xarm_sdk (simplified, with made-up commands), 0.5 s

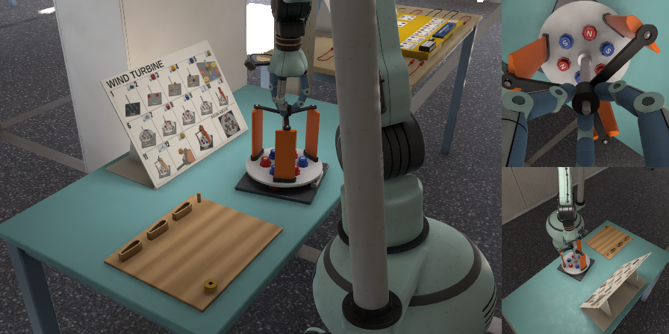R 269 -251 207, 1 -1 -100, 18 -98 1, 21, tips 0 -19 146, 16 9 146, -16 9 146. Base. Camera -242 794 713, 44 -75 -50, -86 -50 0
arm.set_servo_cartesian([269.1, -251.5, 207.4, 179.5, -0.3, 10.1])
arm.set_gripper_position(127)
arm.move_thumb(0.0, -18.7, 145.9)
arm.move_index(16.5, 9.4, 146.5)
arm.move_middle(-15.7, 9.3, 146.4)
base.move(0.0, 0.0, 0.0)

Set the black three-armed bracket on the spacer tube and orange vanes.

arm.set_servo_cartesian([269.3, -251.7, 203.9, 179.5, -0.3, 10.6])
arm.set_gripper_position(39)
arm.move_thumb(0.0, -7.0, 140.8)
arm.move_index(-0.3, 0.9, 137.6)
arm.move_middle(0.5, -0.6, 137.4)
base.move(-0.1, 0.0, 0.0)
